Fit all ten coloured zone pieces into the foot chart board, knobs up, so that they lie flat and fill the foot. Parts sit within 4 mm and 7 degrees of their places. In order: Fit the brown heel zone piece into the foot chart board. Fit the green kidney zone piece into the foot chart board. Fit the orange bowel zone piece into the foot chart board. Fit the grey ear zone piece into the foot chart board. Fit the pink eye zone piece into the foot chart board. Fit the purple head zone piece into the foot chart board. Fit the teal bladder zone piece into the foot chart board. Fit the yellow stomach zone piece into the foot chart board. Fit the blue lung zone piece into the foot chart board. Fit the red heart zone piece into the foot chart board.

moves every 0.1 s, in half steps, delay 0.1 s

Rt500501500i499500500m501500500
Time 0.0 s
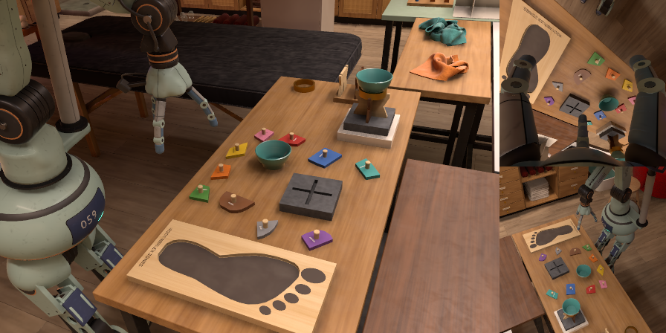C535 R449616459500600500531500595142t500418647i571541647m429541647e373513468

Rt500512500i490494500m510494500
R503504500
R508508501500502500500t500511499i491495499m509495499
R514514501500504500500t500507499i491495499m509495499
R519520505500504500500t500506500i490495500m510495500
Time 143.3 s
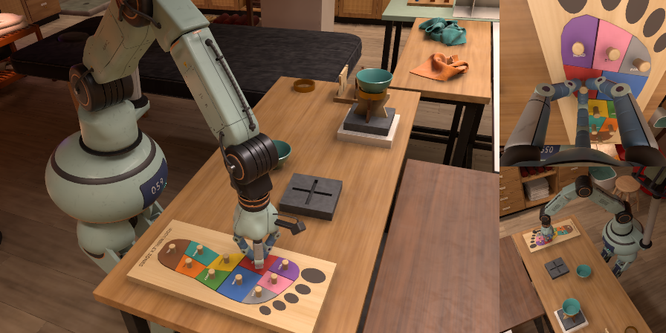C535 R491668409500600501416500445010t500488646i512508646m489507646e450544455

Rt500490500i508504500m492504500
Rt500491501
Ri504502501
hold
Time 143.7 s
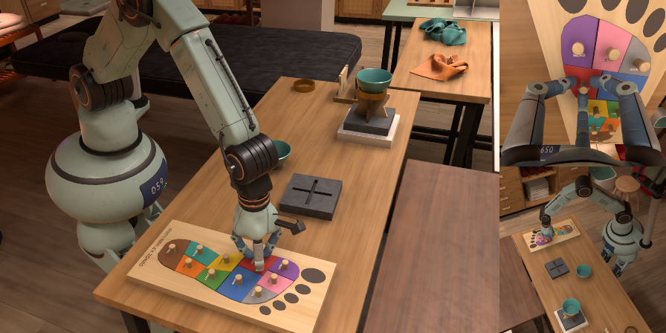C535 R490668409500600501416500445027t500479646i519511646m482511646e450544455

R500494500
R500484500
R499470498
R499458498
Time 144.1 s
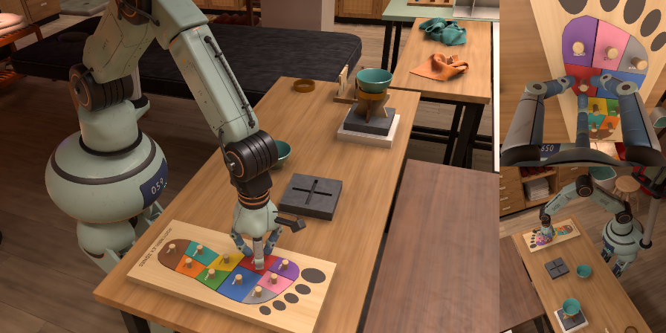C535 R490664409500600501416500445028t500478647i519511647m481511646e449542456

R500450500
R500446503t500494500i506503500m495503500
R499442511t500484500i514508500m486508500
R497444524
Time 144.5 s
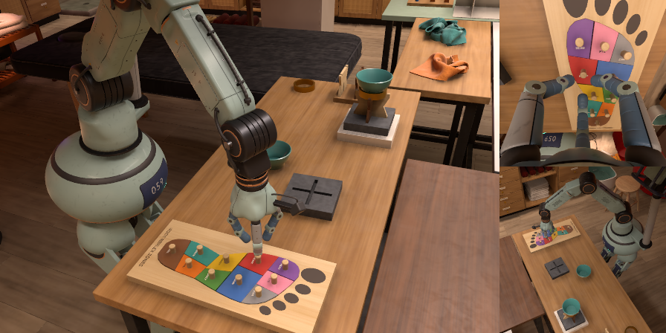C535 R490652410500600500416500445039t500472647i523514647m477513646e445537461

R495448541
R494452558
R494458573
R494466580
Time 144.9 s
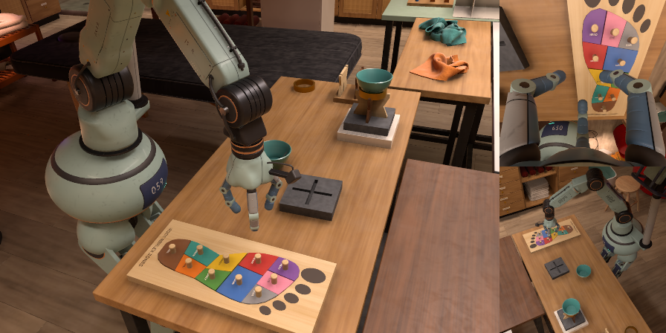C535 R489642422500600500416500445059t500462647i532519647m467519646e439528471

R491472583
R490478584
R490480584
R490484581
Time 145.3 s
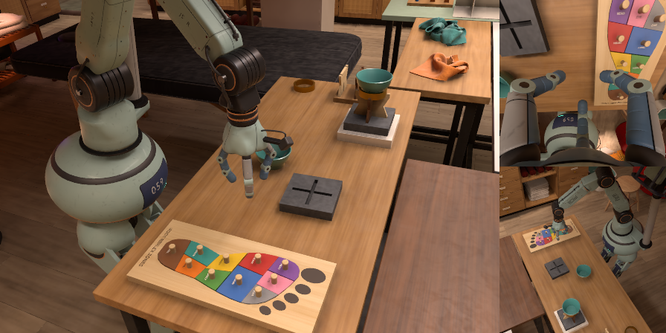C535 R487637440500600500416500445060t500462647i532519647m467519646e432521482

R491490573
R495494562
R496496545
R497498531
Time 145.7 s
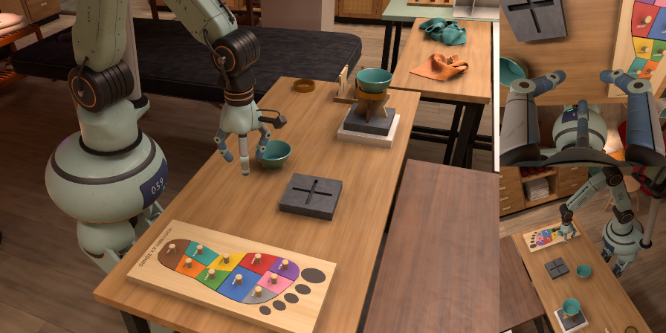C535 R485635453500600500416500445060t500462647i532519647m467519646e427518489

hold
R500500503
R500500500
hold
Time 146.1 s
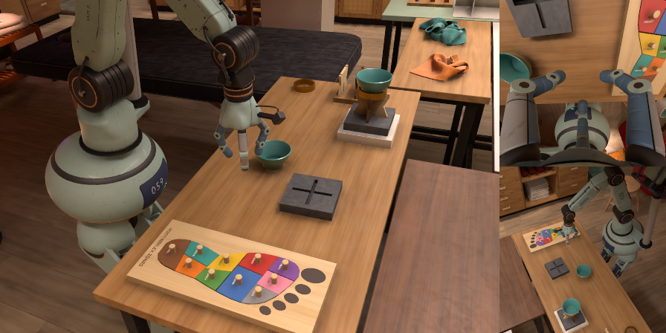C535 R485635455500600501416500445060t500462647i532519647m467519646e427518489

hold
hold
hold
hold
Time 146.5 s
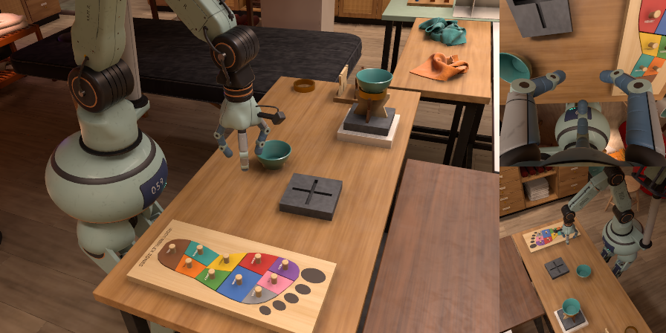C535 R485635455500600501416500445060t500462647i532519647m467519646e427518489

hold
hold
hold
hold
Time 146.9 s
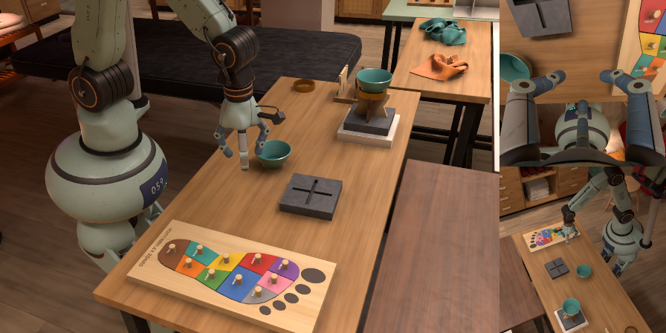C535 R485635455500600501416500445060t500462647i532519647m467519646e427518489

done
